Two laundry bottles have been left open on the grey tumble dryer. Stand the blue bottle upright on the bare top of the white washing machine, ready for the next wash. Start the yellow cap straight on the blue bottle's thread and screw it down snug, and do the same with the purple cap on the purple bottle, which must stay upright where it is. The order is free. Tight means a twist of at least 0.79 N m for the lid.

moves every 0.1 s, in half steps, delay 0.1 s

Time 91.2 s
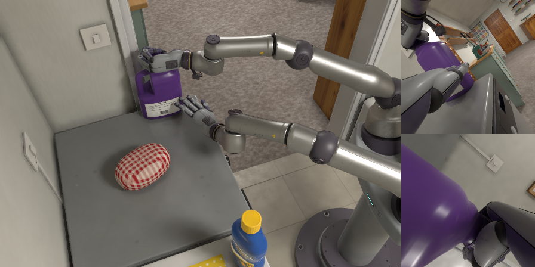C551 R439724526430498572428494430000t511537632i523555633m505548630r489527571 L484789496468586541554552433034t561386582i533341605m506329610r478340606

hold
hold
R466556481516506506500
R469554480519506509500
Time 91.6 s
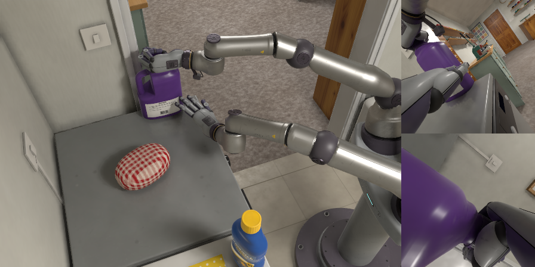C551 R440724525430500572428493431000t511537632i523556633m506548630r489528571 L484789496468585541553552433035t561386582i533341605m506329609r478340606

R471552479513508512500
R473550479513510509500
R478550480512510508500
R481550483512512508500 Lm500495491
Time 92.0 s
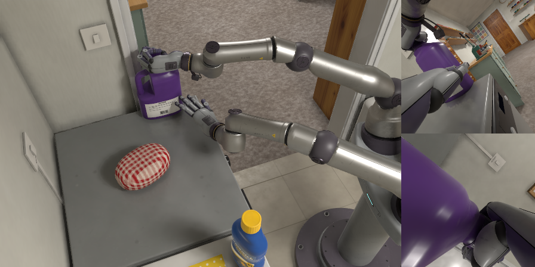C551 R439723526433494574427495432000t512537632i523555633m505548630r489527572 L484789497469586541553551433036t561386582i533341605m506327607r478340606

R482552481512512505500 Lm500496493
R481552483510512504500 Lm500496493
Lm500498497
Lm500499498
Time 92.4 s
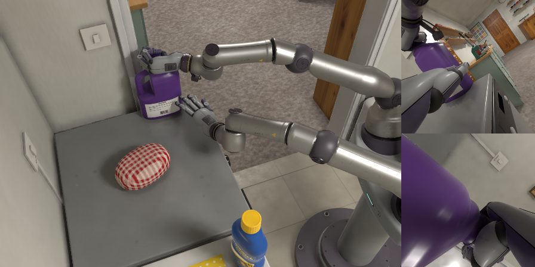C551 R439723526435492576425495435000t513537632i523555633m506548630r489527573 L485788497469586540553551432036t561386582i533341605m506327606r478340606

R481552483 Lm500499499
Lm500497497
hold
R482546481509504505500 L507504504m500497497
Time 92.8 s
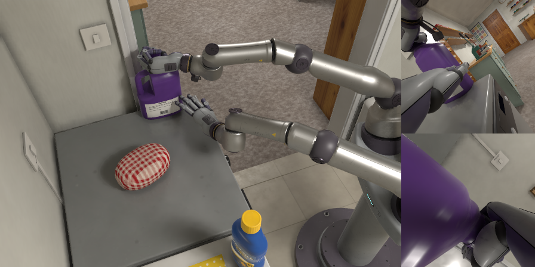C551 R439723526435492576424495435000t513537632i523555633m506548630r489527573 L484788497468586541553551432035t561386582i533341605m506328607r478340606

R485540481509498505500 L511502499m500497496
R488532481506494505500 L518500492m500498498
R488522484504492504500 L522500482m500501501
R491514486506492503500 L523498475m500503504
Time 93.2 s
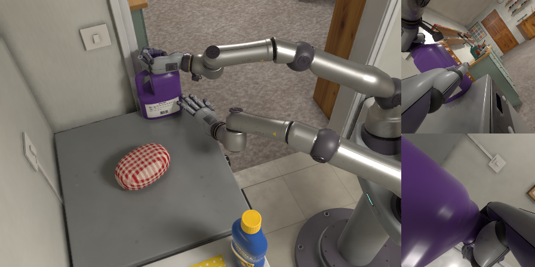C551 R440722525432492573427495431000t513537632i523555633m506548630r489527571 L487788496470587540552550431036t561386582i533341605m506325604r478340606

R494506489506490503500 L528494472m500504505
R497498489503490503500 L535486470m500503504
R498492490501490501500 L541480469
R501486490501490501500 L546474466
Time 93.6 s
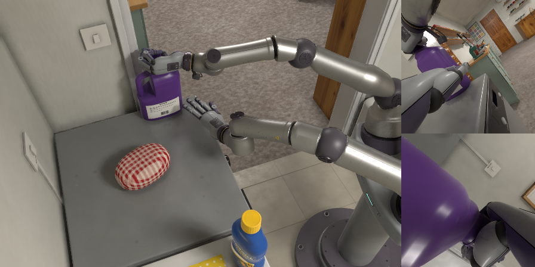C551 R439722523427492568432496426000t514538632i523555633m506548630r489527571 L493786490470587539552549430034t561386582i533341605m506329610r478340606

R504482490500488500500 L552470463
R508480491497488500500 L553466464
R509478492496490499500 L552468466
R510482495496492499500t501525490 L546470469
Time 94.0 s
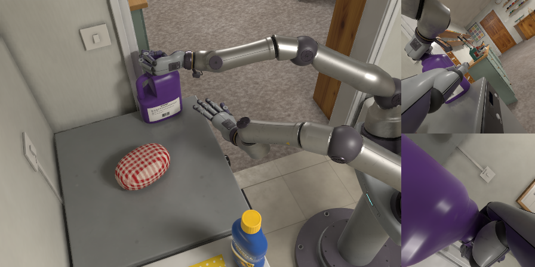C551 R439722520421492561439496421000t517538632i523555633m505547629r489528571 L503780483470587539552549430034t561386582i533341605m505330611r478340606

R508490500497494497500t502525490 L541474472
R504496504498496496500 L536478478
R503494503 L529484480
L518492489
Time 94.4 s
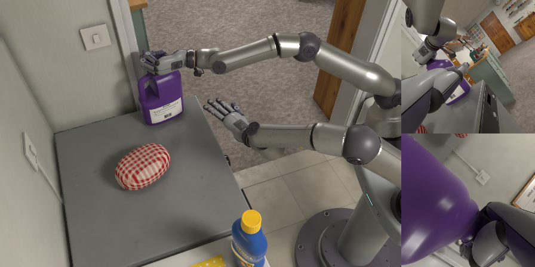C551 R440721518418492557443496418000t518538632i523556633m505547629r489528571 L511775478470587539552549430034t561386582i533341605m505330611r478340606

R503494503497500497500
R503492503496500496500
hold
hold
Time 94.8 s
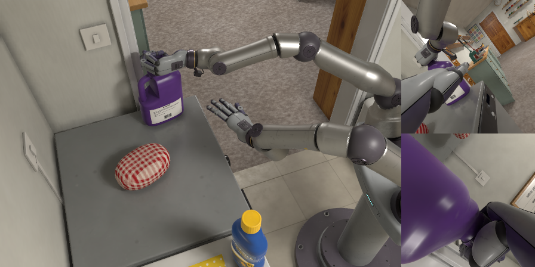C551 R440721518418492556444496417000t519538632i523556633m505547629r489528571 L514773476470587539552549430034t561386582i533341605m505330611r478340606

R503494503497500495500 L500498500
R503494503495500493500
R503494505495504493500
R506496508497510495500
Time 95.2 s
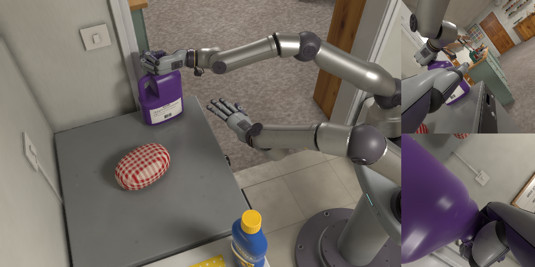C551 R440721518418492556444496417000t519538632i523556633m506547629r489528571 L514773476470587539552549430034t561386582i533341605m505330611r478340606

R509500508496514496500
R512504508496514496500
R512506508497510495500
R510506507 L501500499
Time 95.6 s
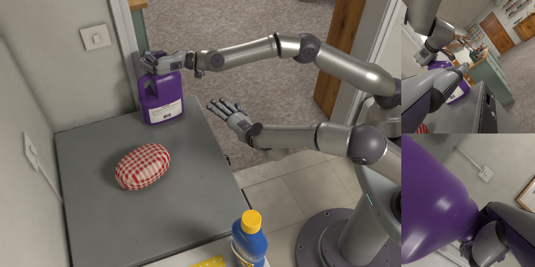C551 R441721519423493563437496423000t519538632i523556633m506547629r489528571 L514773476470587539552549430034t561386582i533341605m506330611r478340606

R507504507
R506506505
hold
R506506503
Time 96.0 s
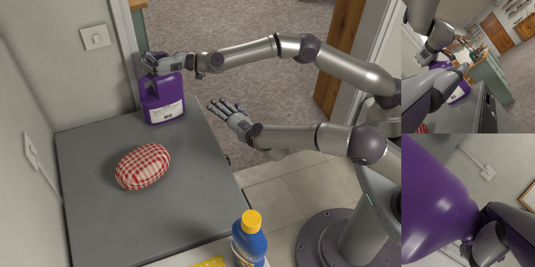C551 R441722520424493565435496424000t518538632i523556633m506546629r489528571 L514773476470587539552549430034t561386582i533341605m505330611r478340606

hold
hold
hold
R500494500496500496500
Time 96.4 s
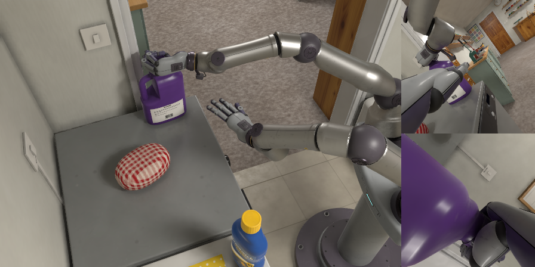C551 R442722520424494565435496424000t517538632i523556633m506547629r489528571 L514773476470587539552549430034t561386582i533341605m506330611r478340606

hold
hold
hold
hold
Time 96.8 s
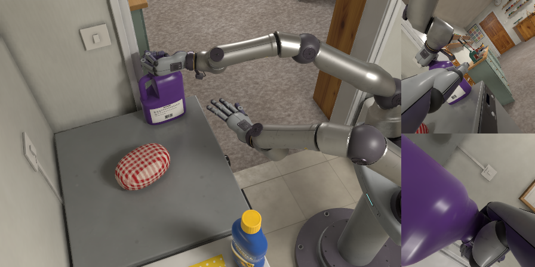C551 R441722520424496565435496424000t518538632i523556633m505546629r489528571 L514773476470587539552549430034t561386582i533341605m506330611r478340606

hold
R506496503497500497500
R507502504501500501500t503522493i499491497
Rt501510497i500496499
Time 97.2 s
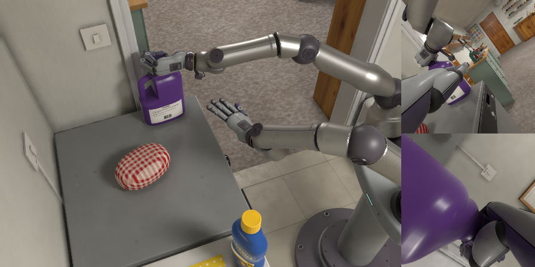C551 R441722520424495565435496424000t518538632i523556633m506546629r489528571 L514773476470587539552549430034t561386582i533341605m505330611r478340606

R507504501497500497500t499500500i500500499m500501500
Rt500500499i500500499
Rt500500499i500500499m500502500
Rt500500499i500501500m500503500
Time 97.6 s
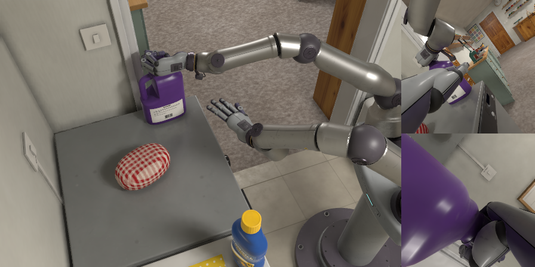C551 R442722520424493565435496424001t518535633i523558633m505547629r489528571 L514773476470587539552549430034t561386582i533341605m506330611r478340606

Rt499497501i500504501m500507502r500500502
Rt499487503i501516503m500522506r500501509
Rt498478504i502527504m500525507r500501510
Rt499475503i503532503m500526506r500502510
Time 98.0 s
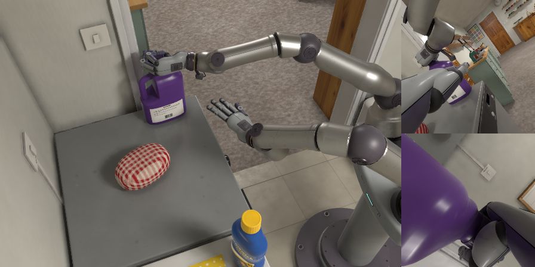C551 R442722520424493565435496424014t518530634i524565635m506557632r489528574 L514773476470587539552549430034t561386582i533341605m505330611r478340606

R500504500t499480501m500527503r500502509
Rt500485500i501515500m500525501r500502507
Rt500493500i501507500
Rt500498500i500503500
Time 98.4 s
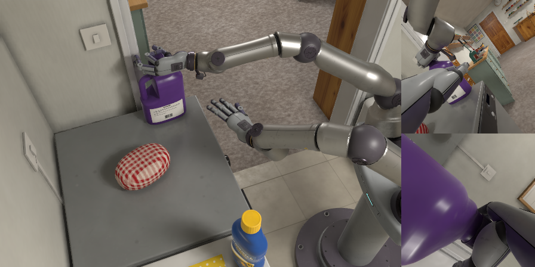C551 R442722520424494565435496424075t516503637i527597638m505593638r489530586 L514773476470587539552549430034t561386582i533341605m505330611r478340606

Rt500502500r500500501
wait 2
R503502497
R507504493501500501500
R516500485
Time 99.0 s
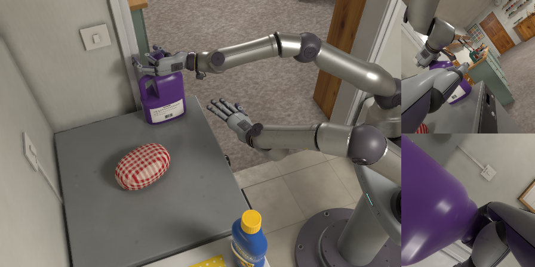C551 R442723520424494565435496424081t516502636i527600638m506600637r489531588 L514773476470587539552549430034t561386582i533341605m505330611r478340606

R523496477
R532494467
R540494461
R553492456
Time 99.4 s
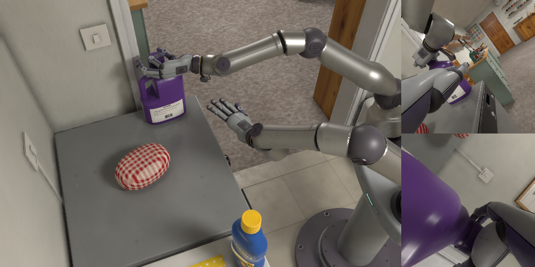C551 R447722515424493565435496424081t516502636i527600638m505600637r489530588 L514773476470587539552549430034t561386582i533341605m506330611r478340606

R564490450
R572484449
R578478455
R576476460
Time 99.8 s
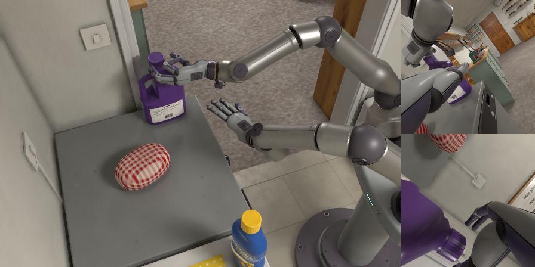C551 R458720506424493565435496424081t516502636i527600638m505600637r489530588 L514773476470587539552549430034t561386582i533341605m505330611r478340606

R568478466
R555482474
R546484479
R529490486
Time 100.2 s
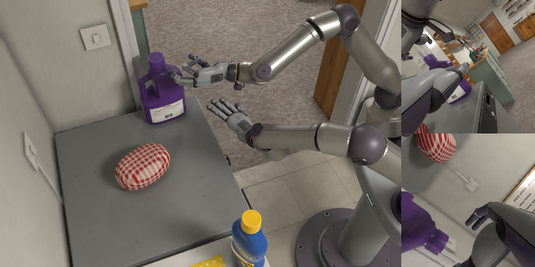C551 R475715497424493565435496424081t516502636i527600638m506600637r489530588 L514773476470587539552549430034t561386582i533341605m506330611r478340606

hold
R500500500
hold
hold
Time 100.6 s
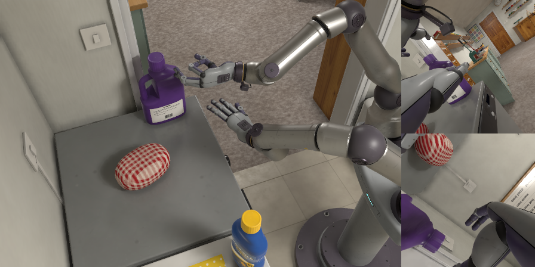C551 R479713495424493565435496424081t516502636i527600638m506600637r489530588 L514773476470587539552549430034t561386582i533341605m505330611r478340606

hold
hold
hold
hold
